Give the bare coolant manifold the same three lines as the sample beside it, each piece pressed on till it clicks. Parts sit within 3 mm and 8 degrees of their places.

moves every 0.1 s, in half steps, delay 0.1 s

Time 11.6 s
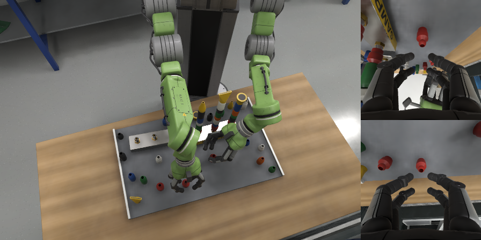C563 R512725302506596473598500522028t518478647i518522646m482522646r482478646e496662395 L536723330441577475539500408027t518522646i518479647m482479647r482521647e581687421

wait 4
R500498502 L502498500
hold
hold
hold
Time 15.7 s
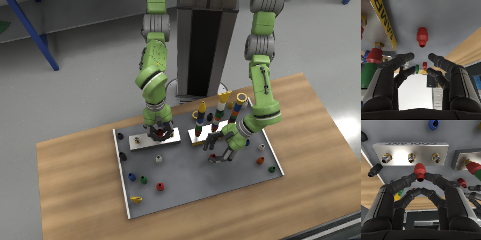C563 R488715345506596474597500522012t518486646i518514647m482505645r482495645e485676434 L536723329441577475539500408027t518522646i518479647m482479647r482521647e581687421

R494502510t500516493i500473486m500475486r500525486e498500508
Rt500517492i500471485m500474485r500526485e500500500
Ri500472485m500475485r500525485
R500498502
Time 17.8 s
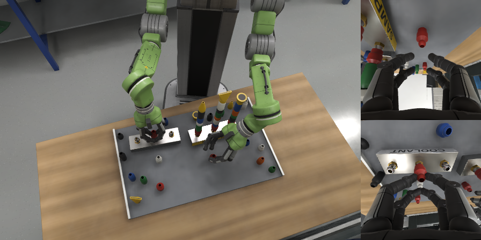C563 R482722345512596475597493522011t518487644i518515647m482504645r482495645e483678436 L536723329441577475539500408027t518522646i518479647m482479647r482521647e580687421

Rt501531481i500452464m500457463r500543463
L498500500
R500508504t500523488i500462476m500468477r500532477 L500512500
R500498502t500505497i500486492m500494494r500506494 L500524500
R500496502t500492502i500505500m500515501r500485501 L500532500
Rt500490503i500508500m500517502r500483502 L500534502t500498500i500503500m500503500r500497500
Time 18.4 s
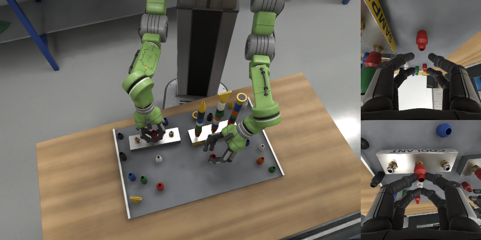C563 R482721345512596476597493522012t518487644i518515646m482506644r482494644e483678435 L536727329441577475539500408027t518522646i518479647m482479647r482521647e581688421

Rt500490503i500509501 L500530504t500495500i500505500m500505500r500495500
Ri500506500m500508501r500492501 L500518504i500505500m500505500r500495500
Rt500499500i500502500 L500510502t500496500i500505500m500505500r500495500
Rt500501499i500499500 Lt500496500i500505500m500505500r500495500
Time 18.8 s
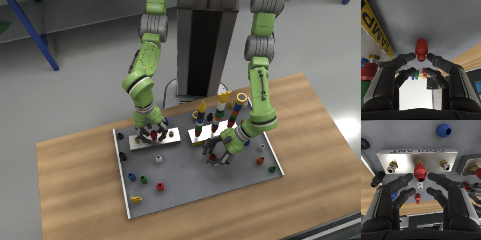C563 R482721346512596476597493522030t518477647i518523647m482521647r482479647e483678436 L536732329441577475539500408020t518518646i518482647m482482647r482518647e581688422

Ri500499500 Lt500501500i500501500m500505500r500495500
Lm500505500r500495500
Lm500505500r500495500
Lm500506500r500494500
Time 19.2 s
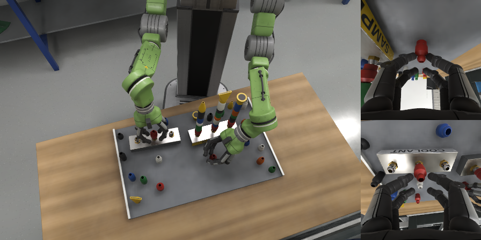C563 R482721346512596476597493522029t518478646i518522647m482522646r482478646e483678436 L536733329441577475539500408018t518518646i518483647m482489647r482511647e581688422

Lm500506500r500494500
Li500502499m500501499r500499499
Lt500494498i500510496m500508496r500492496
Lt500493498i500511497
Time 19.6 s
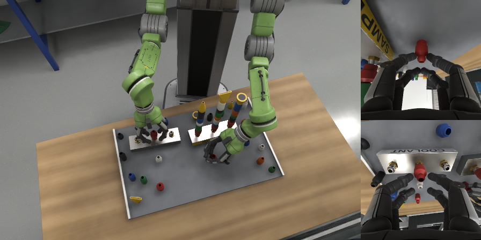C563 R482721346512596476597493522029t518478646i518522647m482522646r482478646e483678436 L536733329441577475539500408018t518518646i518484647m482493647r482507647e581688422

Li500510497
hold
R500500500
hold
hold
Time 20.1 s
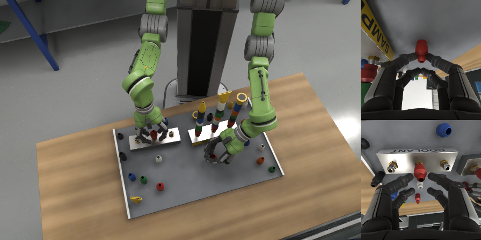C563 R482721345512596476597493522029t518478646i518522647m482522646r482478646e483678436 L536733329441577475539500408015t518516646i518485646m482494646r482506646e581688422

hold
R502484502 L500492502
R502466500 L502480502
R498456492 L502458500
R492454480500498502500 L500440500t500494498i500509497m500509496r500491496
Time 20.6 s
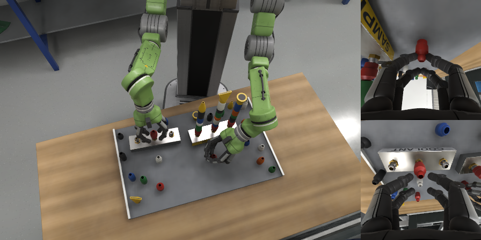C563 R482717345512596476597493522029t518478646i518522647m482522646r482478646e483676434 L536730329441577475539500408013t518516646i518487646m482494646r482506646e581688421

R482460460500500504500 L500418498t500493497i500511496m500510495r500490495
R476468438498502504500 L500404496500500502500t500492498i500512496m500512495r500488495
R476484422498502506500 L500396492t500491497i500513495m500513494r500487494
R479500416498504506500 L498396490500498502500i500515494m500514494r500486494
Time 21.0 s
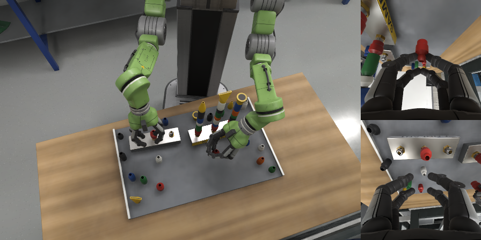C563 R479710336510596475597495522029t518478646i518522647m482522646r482478646e481672425 L536715329441576474539500408013t518516646i518487646m482494646r482506646e580685419

R490514430498502506500 L494394492500496500500t500489496i500517493m500516493r500484493
R500524450498500506500 L490394496500494500500t500488495i500518492m500517492r500483492
R502524474 L482396502500490500500t500487494i500520491m500518490r500482490
R502518492 L474400506502486500500t500486494i500521490m500520489r500480489
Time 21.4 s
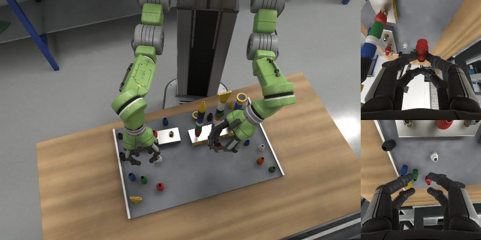C563 R476713320506597476598500521029t518478646i518522647m482522646r482478646e480668411 L534690326442576471543499410012t518515646i518487647m482495646r482505646e579675413

R502510502 L462408514502482500500i500523489m500521488r500479488
L452418522500478498500t500485494i500524488m500522488r500478488
L440440532500474498500t500484493i500525487m500523487r500477487
L434462540502474498500i500526487m500524486r500476486
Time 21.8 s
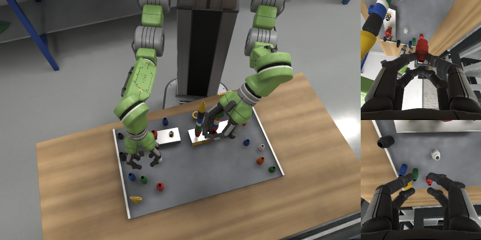C563 R476715320505597475598500521029t518478646i518522647m482522646r482478646e480669411 L526671329447577463556499417011t518514646i518487647m482495646r482505646e573669413

R500500502 L428486546502474500500t501483492i500528485m500525485r500475485
L426508552502474500500t501482492i500529485m500526484r500474484
L428532554502478500500t500481491i500530484m500527483r500473483
R500498502 L432552552500482500500i500531483m500528482r500472482e476536540
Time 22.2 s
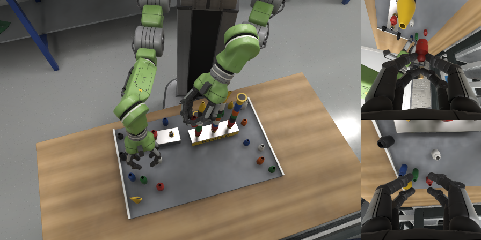C563 R476715320505597475598500521029t518478646i518522647m482522646r482478646e480669411 L512669338455578456570500429011t519514646i518487647m482495646r482505646e567670418

Re500494498 L442568548500484500500t500483492i500529484m500526484r500474484
L450578542498488500500
L460584536498494502500
L468594532498496502500t500481491i500531482m500528482r500472482
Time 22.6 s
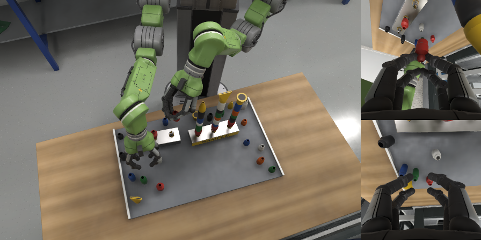C563 R476715320505597475598500521029t518478646i518522647m482522646r482478646e480668411 L498686349462578450579499438011t518514646i518487647m482495646r482505646e565680430

L476592524t500477488i500536477m500533477r500467477
L484592520498500502500t500476487i500537476m500534476r500466476
L490582514i500538475m500535475r500465475
L496566508t500475487i500539474m500536474r500464474
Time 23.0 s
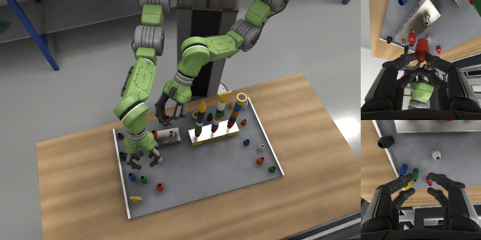C563 R476715320505597475598500521029t518478646i518522647m482522646r482478646e480668411 L493706353462577449580500440010t518513645i518487647m482495646r482505646e569686436

L500544504t500475486i500540473m500537473r500463473
L502528504t500474486i500541472m500537472r500463472
L502512502t500477488i500538475m500534476r500466476
Lt500483493i500531483m500527484r500473484
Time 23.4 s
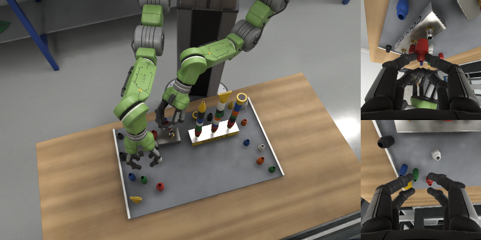C563 R476715320505597475598500521029t518478646i518522647m482522646r482478646e480668411 L492715354461577449579500439010t518513645i518487647m482495645r482505645e570688438

Lt501484493i500529484m500525485r500475485
hold
hold
hold
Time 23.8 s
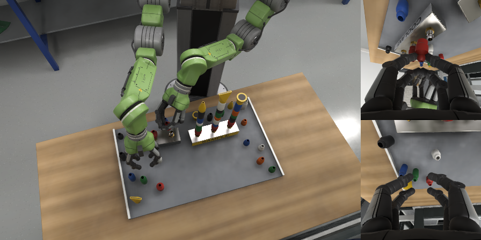C563 R476715320505597475598500521029t518478646i518522647m482522646r482478646e480668411 L492715354461577449579500439011t519514646i518487647m482495646r482505646e570688437

L512502494500500506500
L522504486500500512500
L522506486500500512500
L516508490500500510500
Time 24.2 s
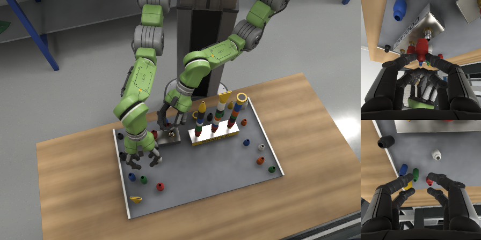C563 R476715320505597475598500521029t518478646i518522647m482522646r482478646e480668411 L494715352458575449579503439011t519514646i518487647m482495646r482505646e572689438

L510510496
L504512500
L502514502
L502520504t500481491i500531482m500528482r500472482
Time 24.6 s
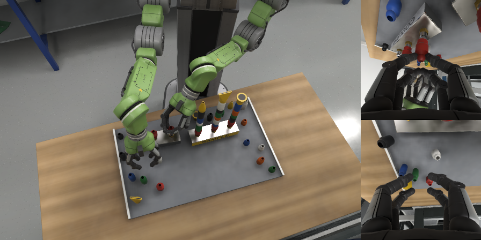C563 R476715320505597475598500521029t518478646i518522647m482522646r482478646e480668411 L496717350455573449579507439011t519514646i518487647m482495646r482505646e574690439

L504524506t500477488i500536477m500533477r500467477
L504528506t500474486i500541472m500537472r500463472
L506530506t500471483i500545467m500541467r500459467
L506532506t501468480i500549460m500544461r500456461
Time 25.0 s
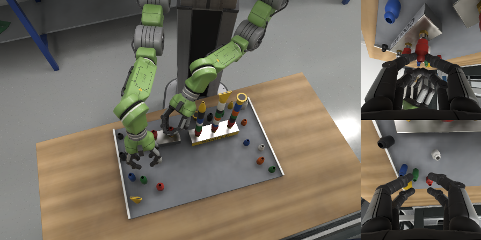C563 R476715320505597474598500521029t518478646i518522647m482522646r482478646e480668411 L496719350454572448579507439010t518513645i518487647m482495646r482505645e574690440

L508532506t501465476i500551456m500547455r500453455
hold
Lm500547456r500453456
hold
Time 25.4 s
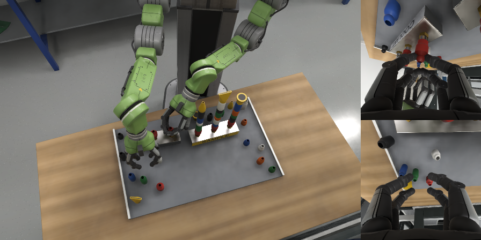C563 R476715320505597474598500521029t518478646i518522647m482522646r482478646e480668411 L496720350454572449579508439010t517512644i518486647m482496645r482504645e574690440

L504522504t501473484i500543470m500539469r500461469
L502510504t500490496i500517493m500516492r500484492
L500498502t500501500i500500501m500500501r500500501e494504494
L500496502t500501500i500499500m500499500r500501500
Lt500502500i500498500m500499499r500501499
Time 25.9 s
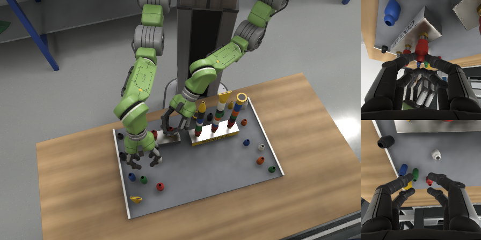C563 R476716320505597475598500521029t518478646i518522647m482522646r482478646e480669411 L496720350455573449579507439013t517514645i518485647m482494647r482506647e574691439

Lt500502500i500498500m500499499r500501499
Lt500506500i500495499m500494499r500506499
Lt501511501i500494499m500486500r500514500
hold
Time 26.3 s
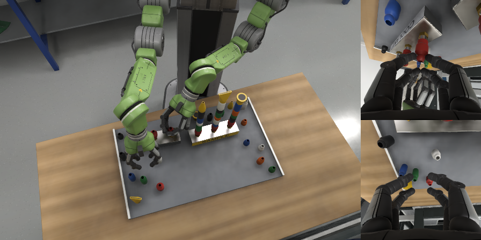C563 R476715320505597475598500521029t518478646i518522647m482522646r482478646e480669411 L496720350455573449579507439018t517517645i518483647m482492646r482508646e574691439

Lt501504501
Lt501499501i500499500m500496501r500504501
L502494502t500496501
L502488502
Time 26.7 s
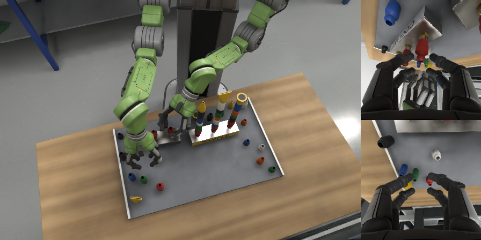C563 R476715320505597475598500521029t518478646i518522647m482522646r482478646e480668411 L496720350455573449579507439031t518525646i518478646m482479646r482521646e574691439

L500482502
L500474502500498500500
L502460500500494500500
L504446496500490500500
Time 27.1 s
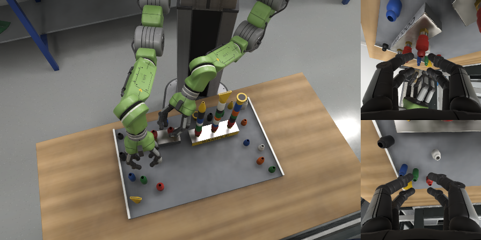C563 R476715320505597475598500521029t518478646i518522647m482522646r482478646e480668411 L496716350455573449580507440027t518521647i518478646m482478647r482522647e573690439

L506432490500482500500
L508420486500474498500
L512412482502466498500
L516410478502462498500
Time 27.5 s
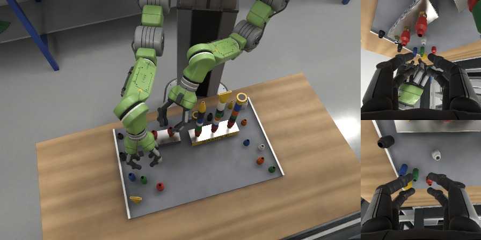C563 R476715320505597475598500521029t518478646i518522647m482522646r482478646e480668411 L498702348462573444587507451027t518521647i518478646m482478647r482522647e570686436

L520408476502462498500
L524408474502462498500
L530408470504462498500
L534406468504464498500
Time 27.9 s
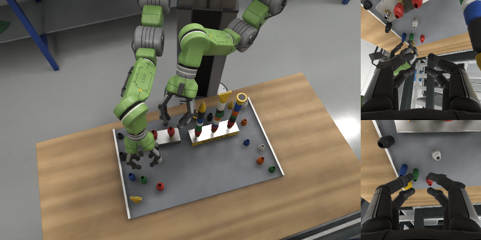C563 R476715320505597475598500521029t518478646i518522647m482522646r482478646e480668411 L502683342480575437597506477027t518521647i518478646m482478647r482521647e561678428

L540408466506466498500e460438448
R502496502 L548410464508468498500e468438442
R506490496500502500500 L556418464508472498500
R512486490500504500500 L564428464510478500500
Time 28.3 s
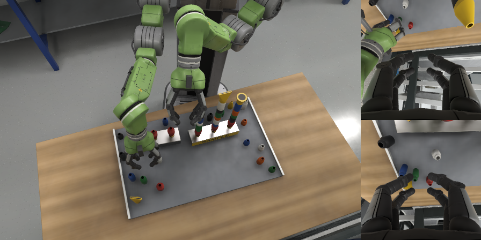C563 R476715319505597475598500521029t518478646i518522647m482522646r482478646e481667411 L512661333499578438600506505027t518521647i518478646m482478647r482521647e552661415

R526490472500508500500 L570444468512486500500
R540498454500512500500 L576458472512494500500
R548512438498514500500 L578482478512502500500
R548528430496516500500 L580502484512508500500
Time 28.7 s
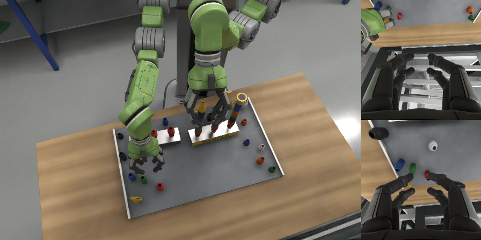C563 R480714313504597475599500515029t518478646i518522647m482522646r482478646e482665405 L525651327504583444599505514027t518521647i518478646m482478647r482521647e554652408

R538538440496512500500 L584526491512516498500
R526538456496508500500 L586548499512522498500
R514532476 L578566510512524498500
R506522492 L570576518510522498500
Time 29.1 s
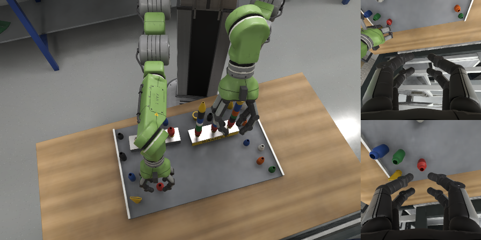C563 R488722299501596474600500506029t518478646i518522647m482522646r482478646e486660393 L545658324498588453600503501027t518521647i518478646m482478647r482521647e568656408

R500512502 L560584524508522498500
L554588526506520498500
Re500498498 L548592526504518498500e530566534
L544594528504516498500
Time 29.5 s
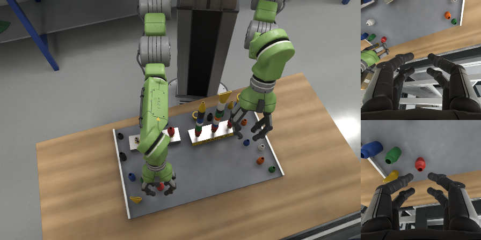C563 R489725298502596473600500506029t518478646i518522647m482522646r482478646e486661393 L556674328493590458599502487027t518521647i518478646m482478647r482521647e575666414

L540594530504514498500
L536594532502512498500
L532596534500510498500
L528598536500508498500
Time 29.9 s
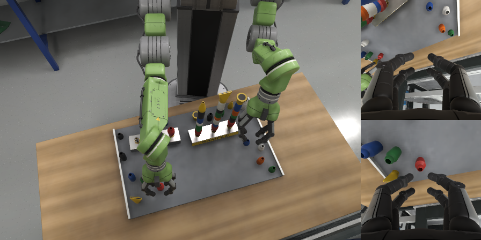C563 R489725298502596472600500506029t518478646i518522647m482522646r482478646e486661393 L566698335489591461597501475027t518521647i518478646m482478647r482521647e581681428

R500498502 L524598536500506498500
L522594532500504498500
L516582526
L510568520498500500500
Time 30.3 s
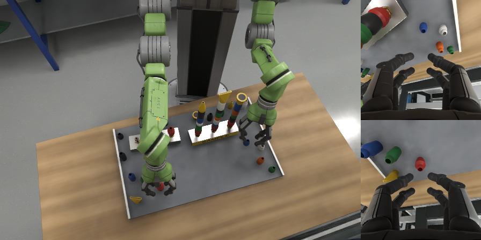C563 R489725298502596472600500506029t518478646i518522647m482522646r482478646e486660393 L571719342488592462596500471027t518521647i518478646m482478647r482521647e583689439

L506548514
L504526508
L500510504
hold
